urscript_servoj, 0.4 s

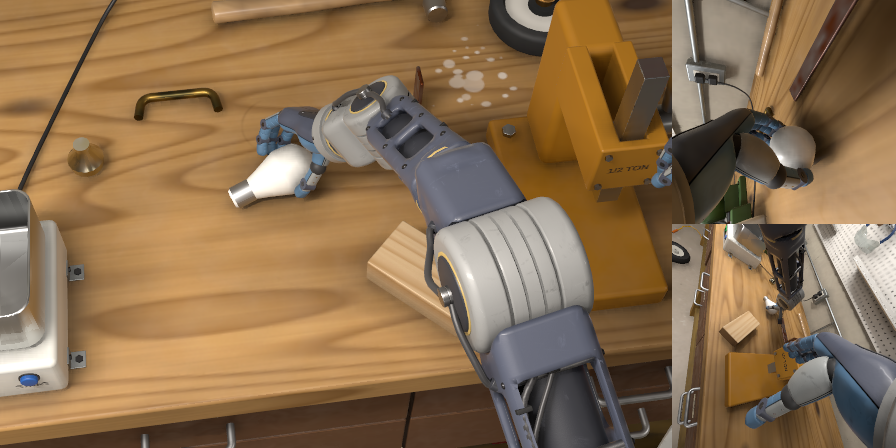R joints -1 -44 -30 139 -6 47 -25, 381 -260 276, 0 0 -100, 100 0 0, 81, tips 13 -10 103, 18 89 104, 3 89 105, -11 90 102. L joints -32 55 5 72 -65 31 49, 815 -190 33, 19 38 -91, -89 46 0, 53, tips 13 -7 105, 18 -73 105, 3 -73 105, -10 -71 102. Torso joints 555. Camera 342 368 1082, 31 -43 -85, -80 -60 1
servoj([-0.0223, -0.7671, -0.5280, 2.4215, -0.1003, 0.8214, -0.4383]) # right
rq_move(0) # right
set_thumb([0.013, -0.010, 0.103]) # right
set_index([0.018, 0.089, 0.104]) # right
set_middle([0.003, 0.089, 0.105]) # right
set_ring([-0.011, 0.090, 0.102]) # right
servoj([-0.5509, 0.9576, 0.0910, 1.2625, -1.1315, 0.5343, 0.8476]) # left
rq_move(87) # left
set_thumb([0.013, -0.007, 0.105]) # left
set_index([0.018, -0.073, 0.105]) # left
set_middle([0.003, -0.073, 0.105]) # left
set_ring([-0.010, -0.071, 0.102]) # left
set_torso([0.555])

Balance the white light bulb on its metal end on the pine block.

servoj([-0.5494, 0.9534, 0.0931, 1.2640, -1.1292, 0.5363, 0.8436]) # left
rq_move(143) # left
set_thumb([0.014, -0.025, 0.102]) # left
set_index([0.017, -0.061, 0.104]) # left
set_middle([0.003, -0.065, 0.104]) # left
set_ring([-0.010, -0.067, 0.102]) # left
